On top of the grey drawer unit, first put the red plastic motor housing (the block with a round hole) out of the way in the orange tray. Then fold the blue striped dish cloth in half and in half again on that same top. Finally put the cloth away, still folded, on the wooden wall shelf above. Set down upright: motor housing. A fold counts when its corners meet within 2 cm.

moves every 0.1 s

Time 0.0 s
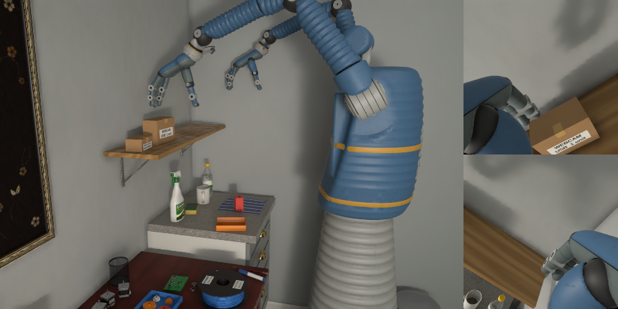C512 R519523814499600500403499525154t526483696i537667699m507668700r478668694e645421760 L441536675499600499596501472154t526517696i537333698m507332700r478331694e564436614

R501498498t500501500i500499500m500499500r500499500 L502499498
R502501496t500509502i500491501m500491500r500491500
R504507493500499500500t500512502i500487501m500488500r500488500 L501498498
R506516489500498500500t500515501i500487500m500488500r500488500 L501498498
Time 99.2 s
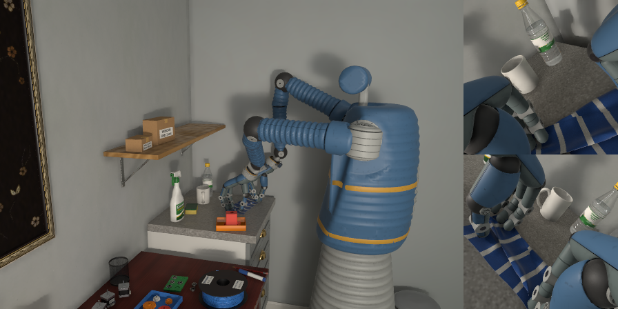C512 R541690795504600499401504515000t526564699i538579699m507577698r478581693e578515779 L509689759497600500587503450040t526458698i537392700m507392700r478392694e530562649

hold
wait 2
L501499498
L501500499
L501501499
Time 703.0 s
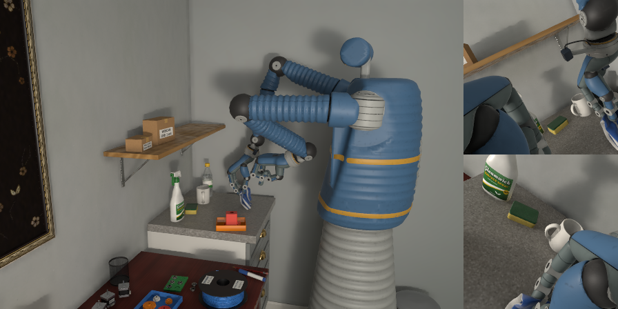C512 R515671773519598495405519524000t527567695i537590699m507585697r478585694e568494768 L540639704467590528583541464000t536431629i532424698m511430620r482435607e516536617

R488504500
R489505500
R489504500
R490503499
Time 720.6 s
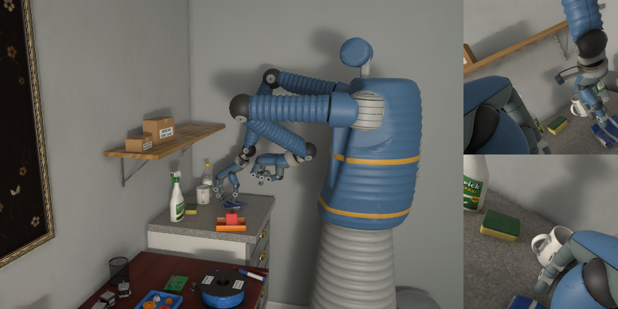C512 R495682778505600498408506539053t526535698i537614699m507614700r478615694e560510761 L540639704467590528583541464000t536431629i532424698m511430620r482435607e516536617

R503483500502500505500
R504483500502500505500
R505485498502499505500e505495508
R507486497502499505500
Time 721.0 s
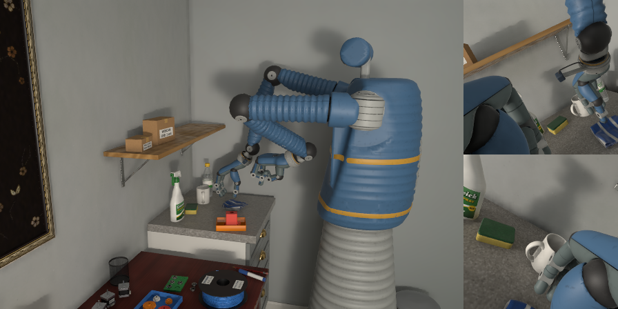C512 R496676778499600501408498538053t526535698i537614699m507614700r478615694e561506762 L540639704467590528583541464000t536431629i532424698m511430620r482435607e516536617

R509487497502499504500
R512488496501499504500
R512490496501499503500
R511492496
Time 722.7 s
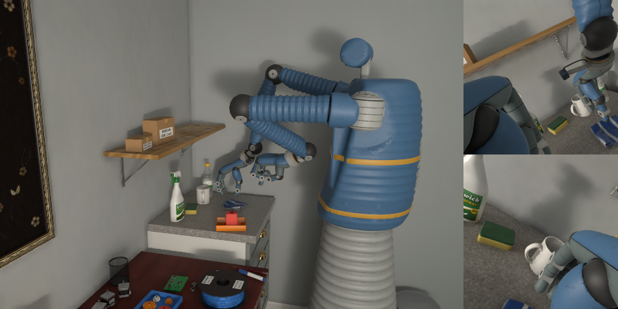C512 R497675779497600501407497535059t526532698i537617700m507617700r478618694e563505766 L540639704467590528583541464000t536431629i532424698m511430620r482435607e516536617

R494512502499499496500
R497513501
R499513500500500499500
R501515499
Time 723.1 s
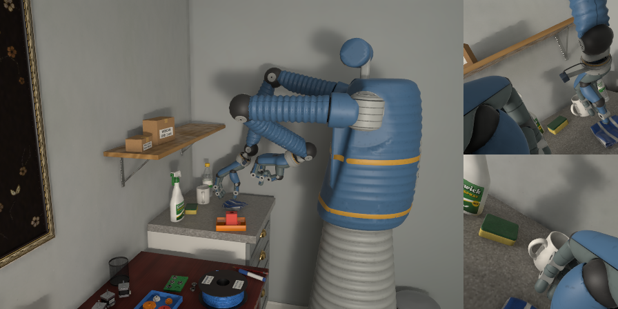C512 R495680780501600500406501534059t526532698i537617700m507617700r478618694e562510766 L540639704467590528583541464000t536431629i532424698m511430620r482435607e516536617

R501515498
R501514499
R501513499
R501509500
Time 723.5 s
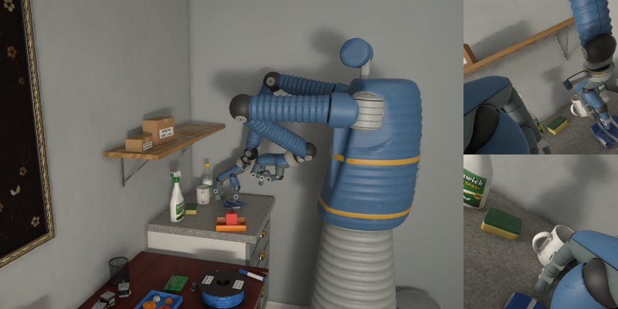C512 R495686779502600500406502535059t526532698i537617700m507617700r478618694e560515766 L540639704467590528583541464000t536431629i532424698m511430620r482435607e516536617

R501506500
hold
hold
hold
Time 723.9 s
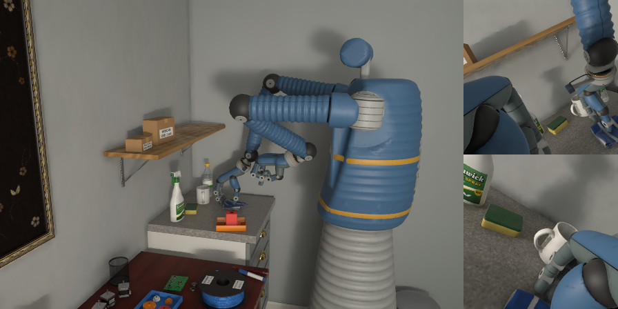C512 R495688780501600500406501535059t526532698i537617700m507617700r478618694e560517767 L540639704467590528583541464000t536431629i532424698m511430620r482435607e516536617

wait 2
R501499499
R501500499
R501501499
R501501499
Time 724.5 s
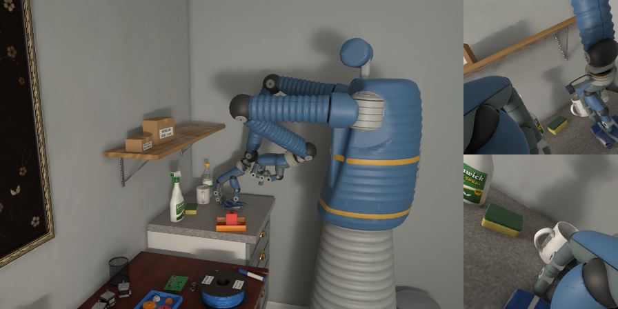C512 R495689780501600500406501535059t526532698i537617700m507617700r478618694e560517767 L540639704467590528583541464000t536431629i532424698m511430620r482435607e516536617

R501502499
R501502498
R501502498
R501502498
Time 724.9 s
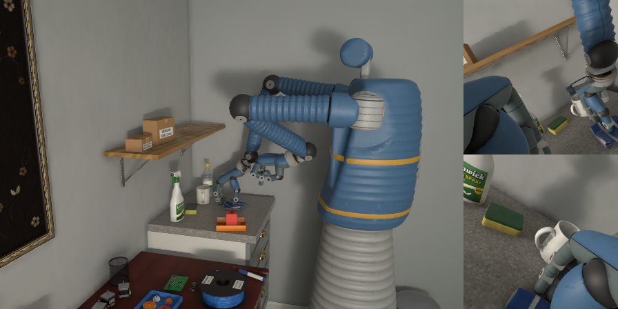C512 R495690780501600500406501535059t526532698i537617699m507617700r478618694e560518767 L540639704467590528583541464000t536431629i532424698m511430620r482435607e516536617

hold
hold
Rt500506500i500497501m500496500r500495500
Rt500512500i500489501m500488500r500488500
Rt500502500i500498500m500498500r500494500
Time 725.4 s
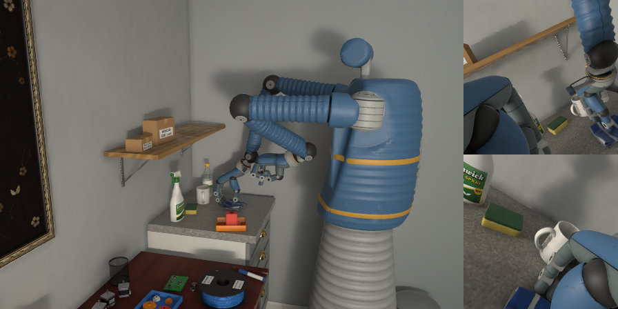C512 R495689780500600500406500535050t526537698i536614700m507612700r478612694e560519767 L540639704467590528583541464000t536431629i532424698m511430620r482435607e516536617

Rt501508499i500495499m500498500r500495500
R504501498500500500500t502517496i500491497m500496498r500496500
Rt503526494i500485497m500491498
Rt502522494i500488497
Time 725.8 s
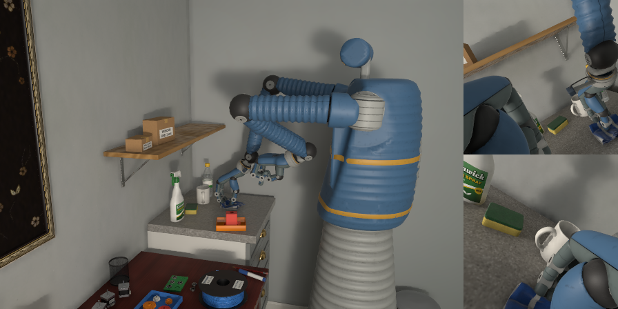C512 R495690780500600500406501535023t528555695i536602698m507606698r478606694e560519767 L540639704467590528583541464000t536431629i532424698m511430620r482435607e516536617

R501500499t501512497i500493499m500495499r500498500
R501500499t499501500i500498500r500497500
Rt499495502i500501501m500499500r500496500
Rt499492503i500503501m500500501r500496500
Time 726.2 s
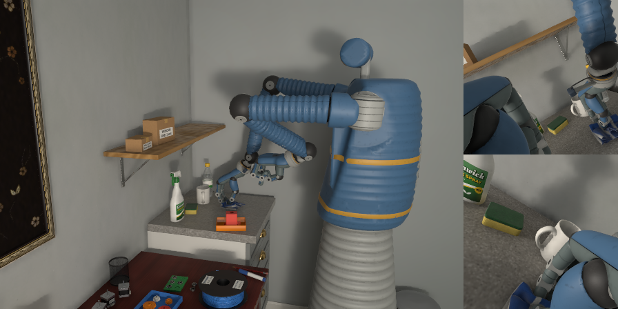C512 R495690780500600500406500535009t528564693i536596697m507602697r478602694e560519767 L540639704467590528583541464000t536431629i532424698m511430620r482435607e516536617

Rt499491504i500504502
Rt499491503i500504502r500498500
Ri500503502m500500501r500498500
Rt499494502r500498500
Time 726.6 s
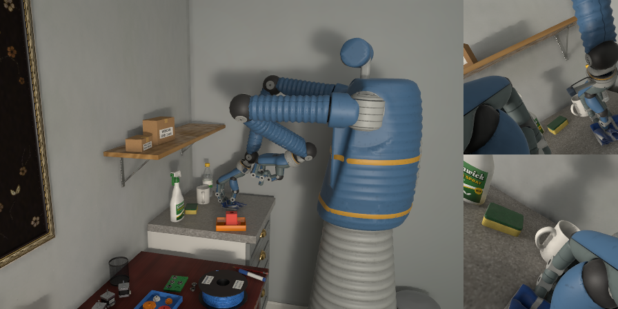C512 R495690780500600500406500535019t527556696i536599698m507602699r478599694e560519767 L540639704467590528583541464000t536431629i532424698m511430620r482435607e516536617

Rt500495502i500503501
Rr500499500
Rt500496501r500499500
R503501499501500500500
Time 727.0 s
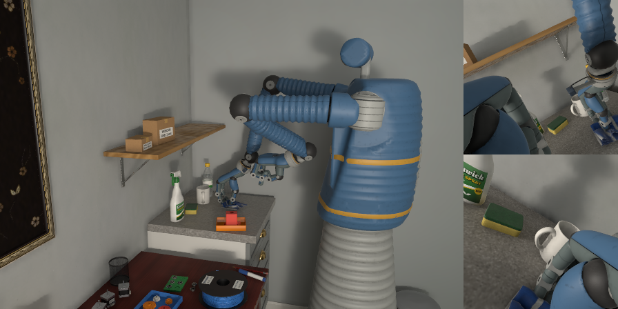C512 R495690780500600500406500535021t527554697i536600699m507602699r478597694e560519767 L540639704467590528583541464000t536431629i532424698m511430620r482435607e516536617

hold
R503502498501500501500t500496501
hold
hold
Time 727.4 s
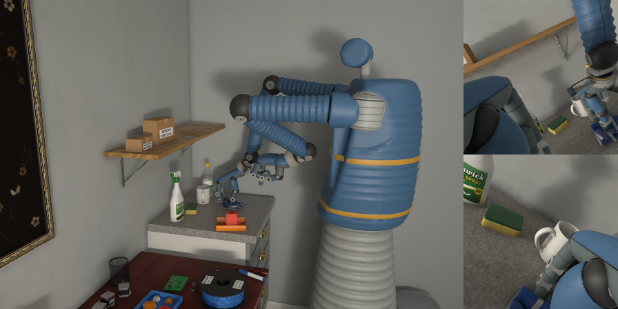C512 R495690780499600500406499535022t527553697i536601699m507602699r478597694e560519767 L540639704467590528583541464000t536431629i532424698m511430620r482435607e516536617

R503502499501500501500
hold
hold
R503502498500500501500
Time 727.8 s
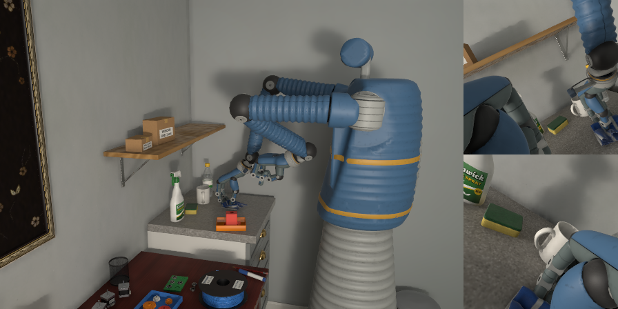C512 R495690780499600501406499535023t527553697i536601699m507602699r478597694e560519767 L540639704467590528583541464000t536431629i532424698m511430620r482435607e516536617

hold
hold
hold
Rt500502500i500497500m500498500
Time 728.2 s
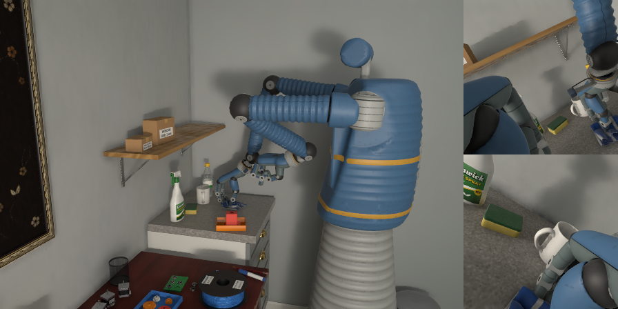C512 R495690780498600501406498535022t527553697i536601699m507602699r478597694e560519767 L540639704467590528583541464000t536431629i532424698m511430620r482435607e516536617

Rt501511497i500492498m500496499
R502501499t502519494i500488496m500493498
Rt502519494i500489497m500494498r500499500
hold
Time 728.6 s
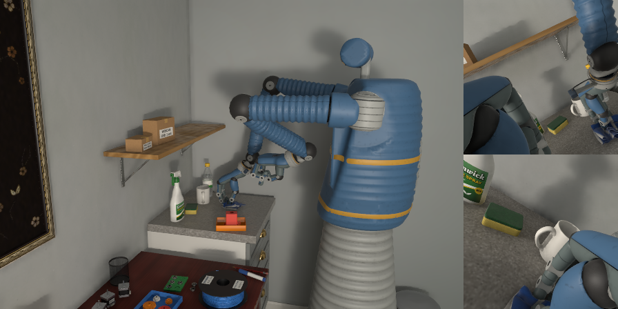C512 R496690780498600501406498535001t528567693i537592697m507595697r478597694e560520767 L540639704467590528583541464000t536431629i532424698m511430620r482435607e516536617

R500500499m500497499r500498500
Rt501510497i500493498m501497499r500497500
hold
R501501498t501511497i500492498m500497500
Rr500499500
Rm500497500r500498500
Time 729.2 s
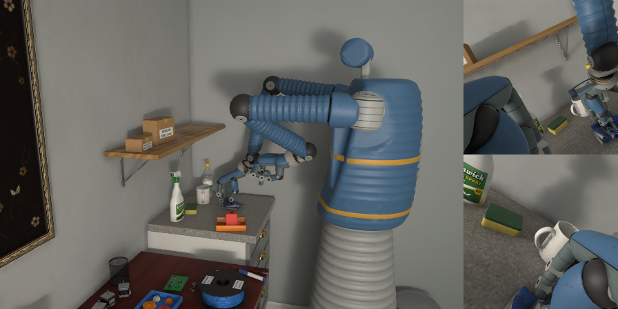C512 R495690780498600501406498535000t528567694i537592698m507592697r478593694e560520768 L540639704467590528583541464000t536431629i532424698m511430620r482435607e516536617

Rt501512496i500490497m500497499
Rt501513496r500498500
Rm500497499
Rr500499500
Rt501513495i499489497r500499500
Rt501514495m500497500r500499500
R501498499r500499500
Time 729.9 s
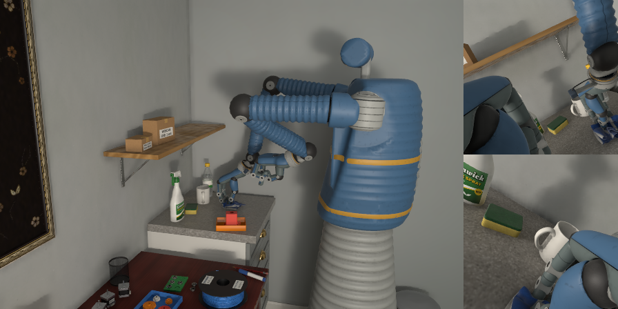C512 R495690780498600501406498535000t528567695i537592699m507590697r478590694e560520768 L540639704467590528583541464000t536431629i532424698m511430620r482435607e516536617

R501499499i499488496m500497499r500498500
R502500499t501515495m500497499
R502499499i500487496
R503497499m501497499
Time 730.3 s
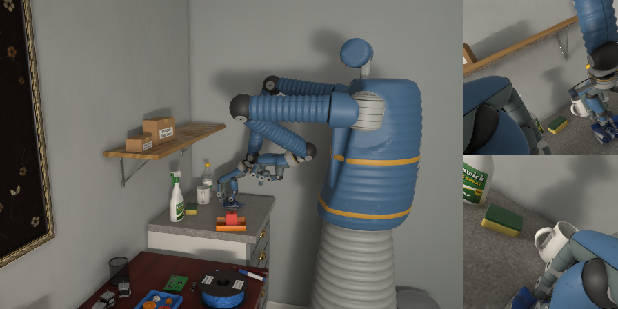C512 R495690780498600501406498535000t528568695i537592699m507589698r478588694e560519768 L540639704467590528583541464000t536431629i532424698m511430620r482435607e516536617

R502494499t501516494r500499500
R502491498i499486495m500496498
R501489498
R501489498500500499500m500496499
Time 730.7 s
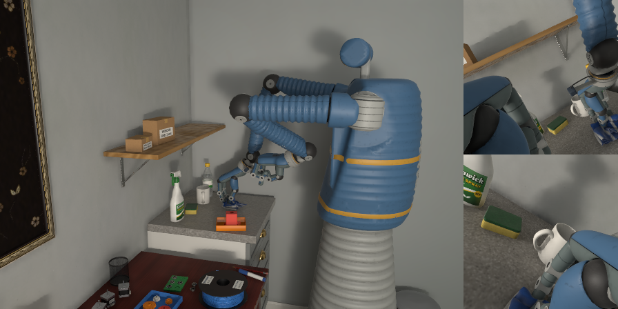C512 R496688779498600501406498535000t528568695i537592699m507588697r478588694e560517767 L540639704467590528583541464000t536431629i532424698m511430620r482435607e516536617

R501489499
R501488499
R501488499r500499500
R502488498
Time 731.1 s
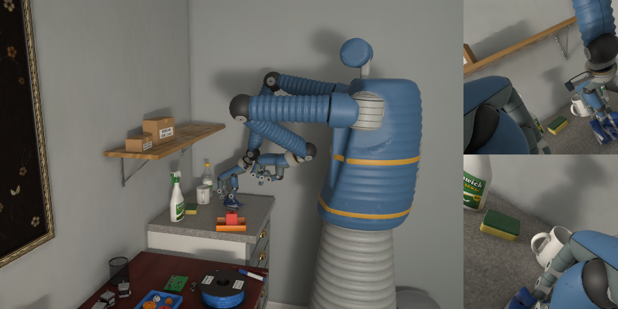C512 R496684779499600501406498535000t528568695i537592699m507588698r478587694e561514767 L540639704467590528583541464000t536431629i532424698m511430620r482435607e516536617

R501489498
R501490498
R501492499
R501493499500500499500
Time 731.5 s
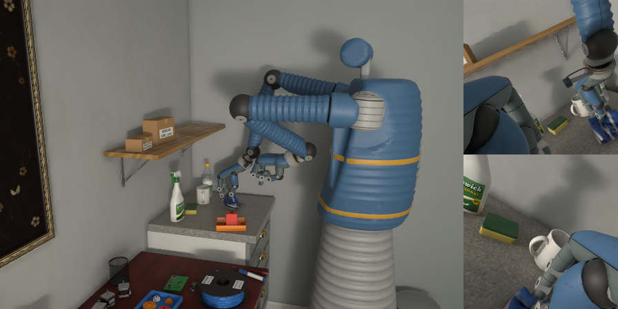C512 R496682779499600501406499535000t528568695i537592699m507588698r478587694e561511766 L540639704467590528583541464000t536431629i532424698m511430620r482435607e516536617

hold
R501496499
hold
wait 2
R501496499
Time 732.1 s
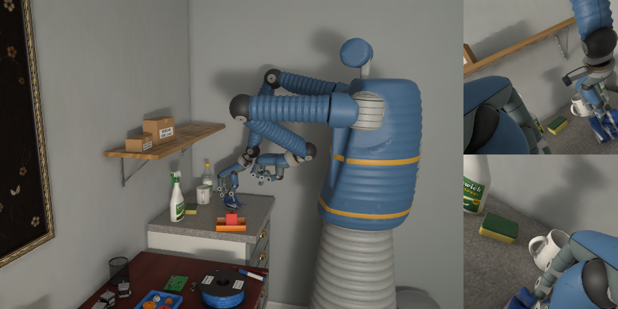C512 R496681779499600500406499535000t528568695i537592699m507588698r478587694e561510766 L540639704467590528583541464000t536431629i532424698m511430620r482435607e516536617

R501494498
R502491498
R502488497
R504485497
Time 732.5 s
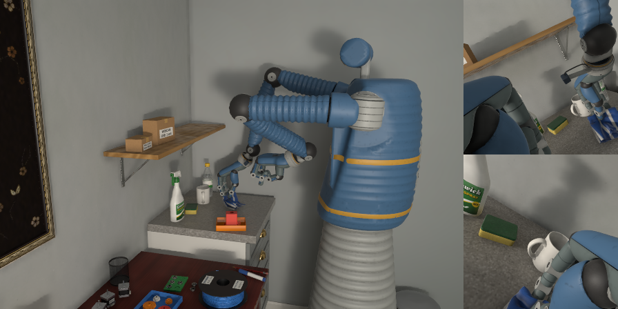C512 R496679779499600501406499535000t528568695i537592699m507588698r478587694e562509766 L540639704467590528583541464000t536431629i532424698m511430620r482435607e516536617

R505484497
R506484497500500500500
R505483498
R506484497
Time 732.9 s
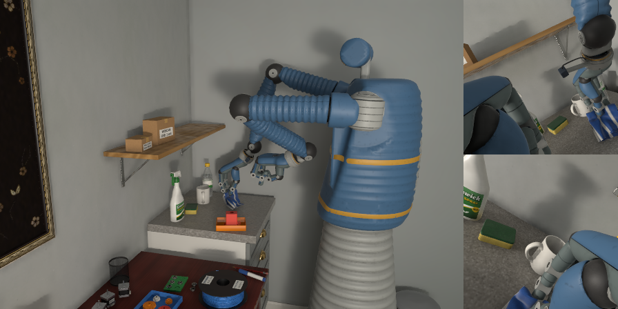C512 R498674779499600501406499535000t528568695i537592699m507588698r478587694e563504765 L540639704467590528583541464000t536431629i532424698m511430620r482435607e516536617

R506484497
R506484496
R507485496500500500500
R507484496
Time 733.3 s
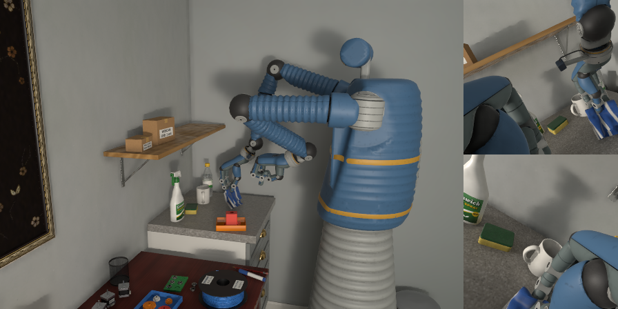C512 R500669778498600501406498535000t528568695i537592699m507588698r478587694e565499765 L540639704467590528583541464000t536431629i532424698m511430620r482435607e516536617

R508484497
R508484497
R508484497
R508485497
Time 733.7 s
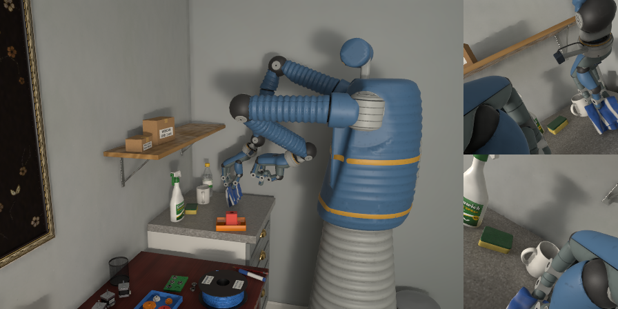C512 R502664777498600501406498535000t528568695i537592699m507588698r478587694e567494765 L540639704467590528583541464000t536431629i532424698m511430620r482435607e516536617

R509485497
R508486497
R508488497
R507490497
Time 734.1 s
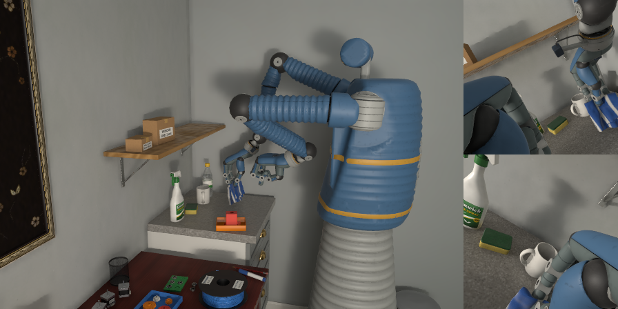C512 R505660776498600501406498535000t528568695i537592699m507588698r478587694e569490764 L540639704467590528583541464000t536431629i532424698m511430620r482435607e516536617

R505492498
hold
hold
hold
R501498498
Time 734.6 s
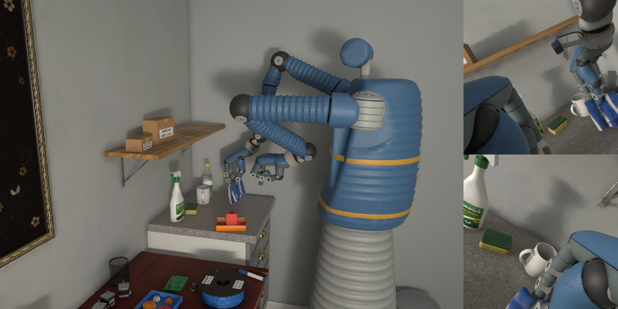C512 R506659776498600501406498535000t528568695i537592699m507588698r478587694e570488764 L540639704467590528583541464000t536431629i532424698m511430620r482435607e516536617

hold
hold
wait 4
R501496498 L501497498
R502491498e498498502 L501492498e499493498
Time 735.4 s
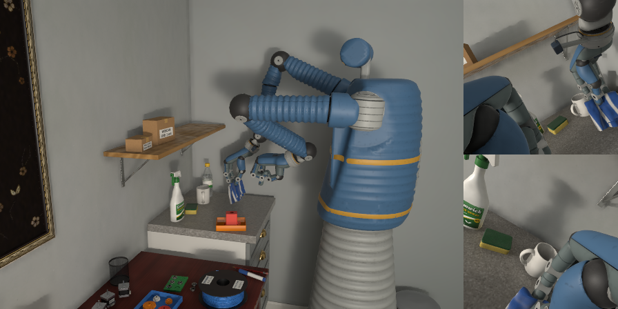C512 R506658776499600501406499535000t528568695i537592699m507588698r478587694e570488764 L540639704467590528583541464000t536431629i532424698m511430620r482435607e516536617

R502483498e498490502 L501484498e499485498
R501475499e498482502 L501475499e499476498
R500468499e499476500 L501469499e499470497
R501466499e500473499 L501466499e499467496
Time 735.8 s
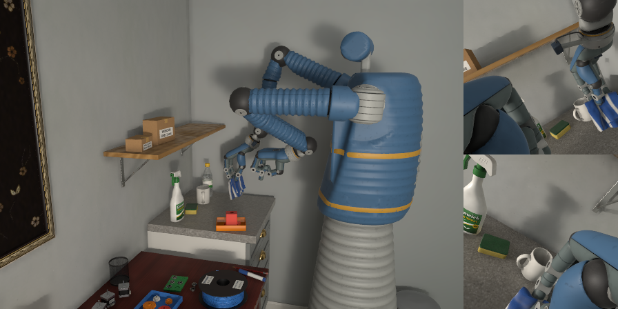C512 R506650776498600501406498535000t528568695i537592699m507588698r478587694e570481764 L540631704467590528583541464000t536431629i532424698m511430620r482435607e516530617

R501467499e499474499 L501468498e499469496
R501469499e498476499 L501470498e499470496
R501471498e497478500 L501472499e499472497
R500472499e497479500 L501472499e499473498
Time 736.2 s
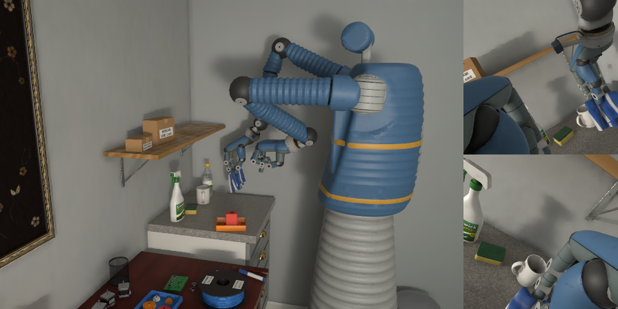C512 R506641776498600501406498535000t528568695i537592699m507588698r478587694e571471764 L540622704467590528584541464000t536431629i532424698m511430620r482435607e516520617

R501472498e497479500 L501472499e499473497
R501473499e497479500 L501473499e499473497
R502473498e497479500 L501473499e499473497
R501473499e497480500 L501474499e499474497
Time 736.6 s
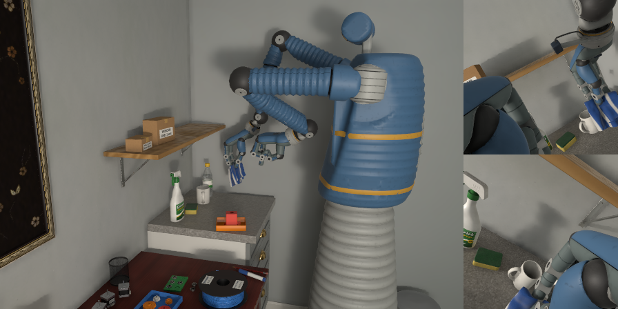C512 R506631776499600501406498535000t528568695i537592699m507588698r478587694e571462764 L540612704467590528583541464000t536431629i532424698m511430620r482435607e516511617

R501476498e496483500 L501476498e499476498
R501482499e494488501 L501483498e499482498
hold
R501496499
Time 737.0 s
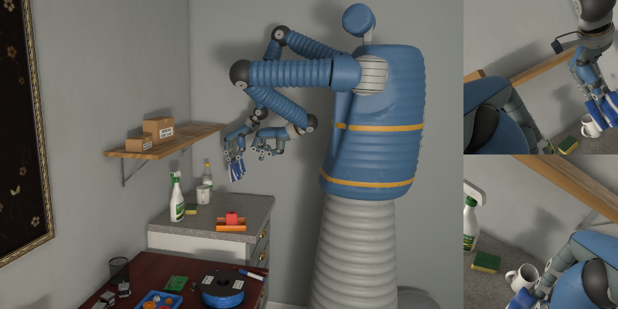C512 R506626776499600501406498535000t528568695i537592699m507588698r478587694e570455764 L540607704467590528583541464000t536431629i532424698m511430620r482435607e516504617

hold
hold
hold
hold
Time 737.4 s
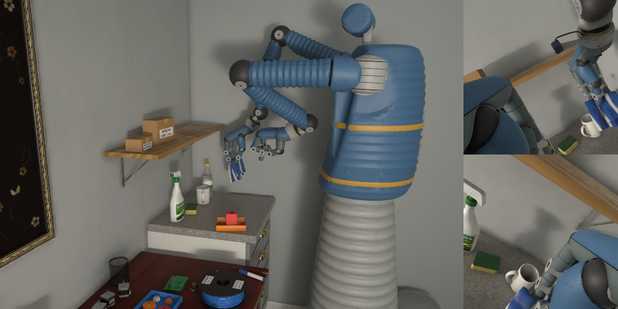C512 R506627776499600501406499535000t528568695i537592699m507588698r478587694e570456764 L540607704467590528583541464000t536431629i532424698m511430620r482435607e516504617

hold
hold
hold
hold
R501494498
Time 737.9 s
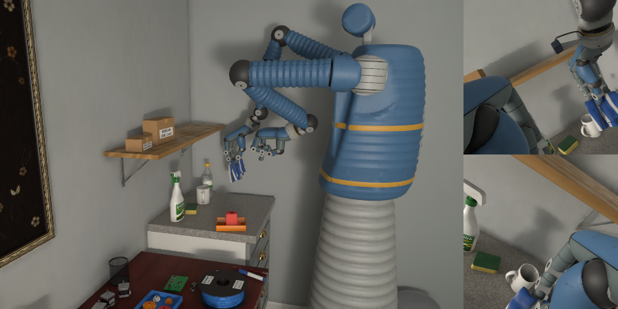C512 R506626776499600501406499535000t528568695i537592699m507588698r478587694e570456764 L540607704467590528583541464000t536431629i532424698m511430620r482435607e516504617

R502490498
R503483498
R504478498500499500500
R504473497
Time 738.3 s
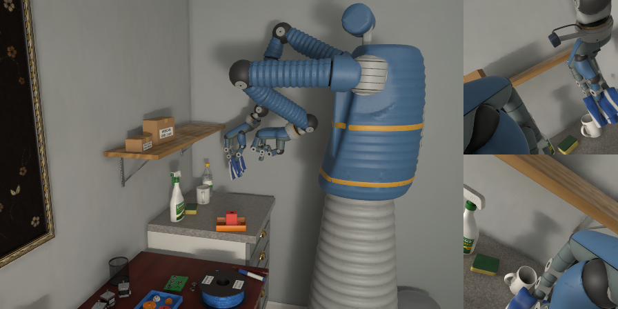C512 R506621776498600501406498535000t528568695i537592699m507588698r478587694e572452764 L540607704467590528583541464000t536431629i532424698m511430620r482435607e516504617

R505470497
R505468497
R504468498
R503468498500499499500
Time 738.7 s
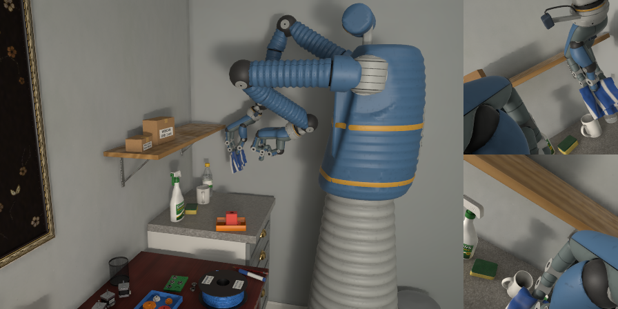C512 R508611775498600501406498534000t528568695i537592699m507588698r478587694e577443762 L540607704467590528583541464000t536431629i532424698m511430620r482435607e516504617

R502468498
R502468497
R502468497
R502467497500499500500
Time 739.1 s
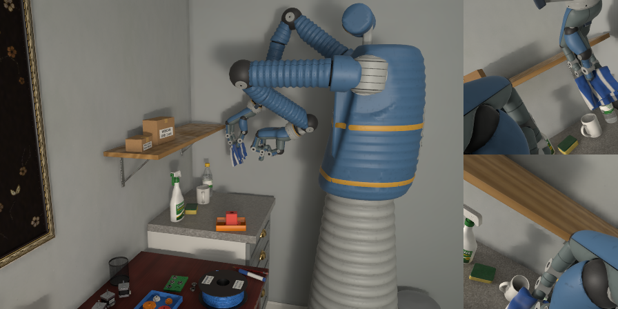C512 R508601775499600501406498533000t528568695i537592699m507588698r478587694e582435759 L540607704467590528583541464000t536431629i532424698m511430620r482435607e516504617

R502467498
R502467498
R501468497
R500468497
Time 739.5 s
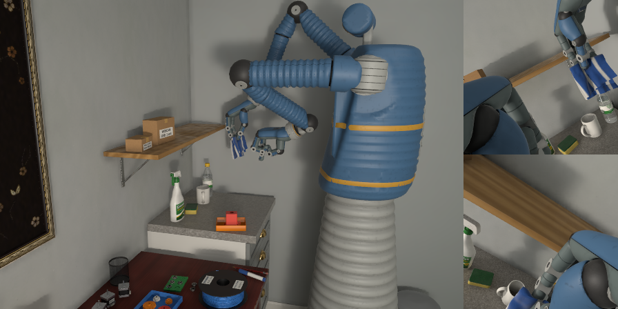C512 R508590775498600500406498533000t528568695i537592699m507588698r478587694e589427757 L540607704467590528583541464000t536431629i532424698m511430620r482435607e516504617

R500468497
R500467498500499500500
R500467498
R500466499500499499500
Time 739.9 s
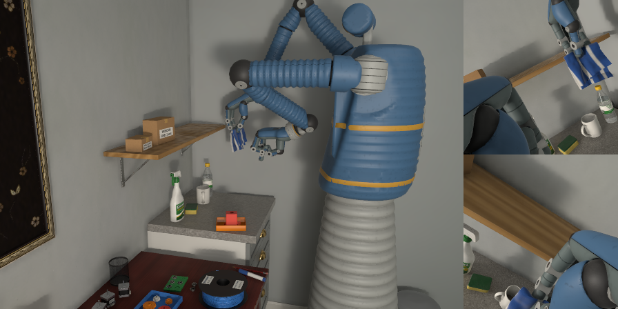C512 R508580774498600500405498532000t528568695i537592699m507588698r478587694e596420754 L540607704467590528583541464000t536431629i532424698m511430620r482435607e516504617

R499466499
R497464499499499498500
R496463498
R494463499t501517494
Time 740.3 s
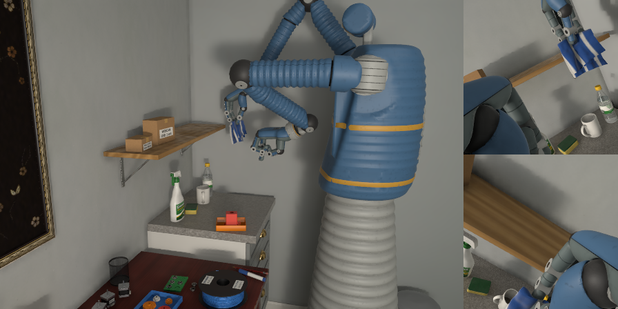C512 R507568775500600499405500531000t528568695i537592699m507588698r478587694e602414750 L540607704467590528583541464000t536431629i532424698m511430620r482435607e516504617

R493464499500500499500
R492466500500500499500
R491467500500499498500i499485495m500496498
R490469500
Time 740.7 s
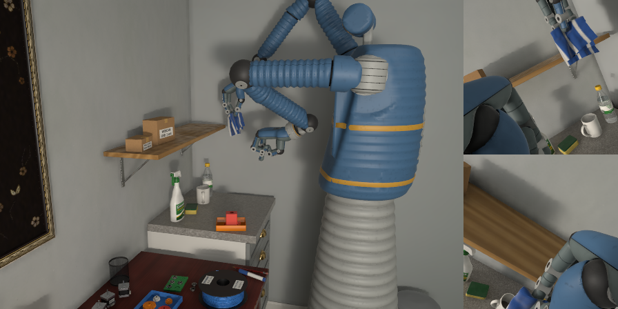C512 R505559775502600499405502531000t528568695i537592699m507588698r478587694e607410746 L540607704467590528583541464000t536431629i532424698m511430620r482435607e516504617

R489471499500499499500
R488475499500500499500r500499500
R488478500
R485481501500499499500
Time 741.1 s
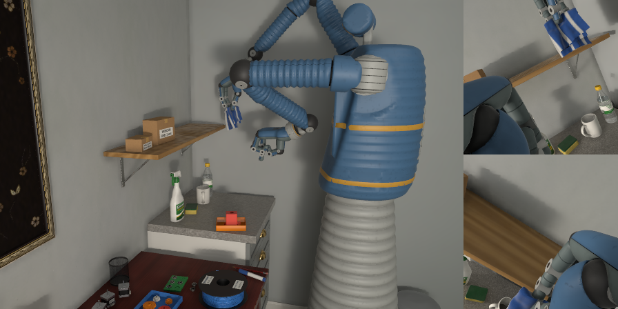C512 R500549775504600499405504530000t527568695i537592700m507587698r478586694e609409743 L540607704467590528583541464000t536431629i532424698m511430620r482435607e516504617

R482484502
R478487503499499499500
R474488504499499499500
R471488505
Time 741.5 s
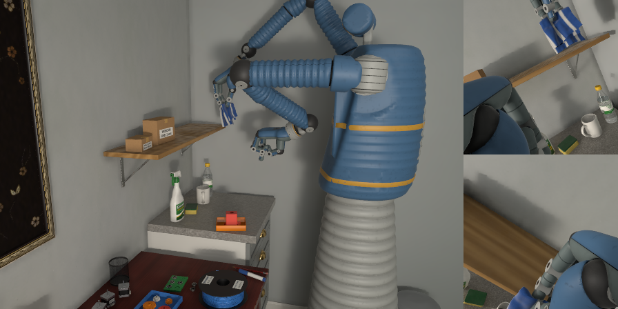C512 R492545777506600498404507529000t527568695i537592700m507587698r478586694e605411744 L540607704467590528583541464000t536431629i532424698m511430620r482435607e516504617

R469489505500499499500
R469490505
R470493506500500499500
R471496507500500499500
